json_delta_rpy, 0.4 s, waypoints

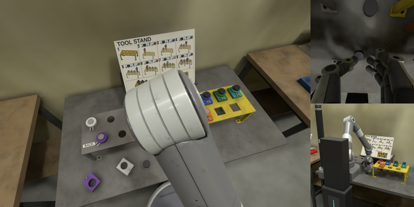R 513 -31 59, 0 0 -100, -2 -100 0, 24, tips 0 -24 176, 30 22 178, 0 23 178, -30 23 178. Base. Camera 222 151 839, 52 -14 -84, -27 -96 0

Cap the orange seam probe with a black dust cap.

{"arm": {"position": {"x": -0.2, "y": 1.9, "z": -1.8}, "rotation": {"roll": 0.0, "pitch": 0.0, "yaw": 0.1}, "grip": 0.26, "thumb": {"thumb_x": 0.0, "thumb_y": -11.0, "thumb_z": 0.0}, "index": {"index_x": 0.0, "index_y": 10.5, "index_z": 0.0}, "middle": {"middle_x": 0.0, "middle_y": 10.0, "middle_z": 0.0}, "ring": {"ring_x": 0.0, "ring_y": 10.0, "ring_z": 0.0}}}
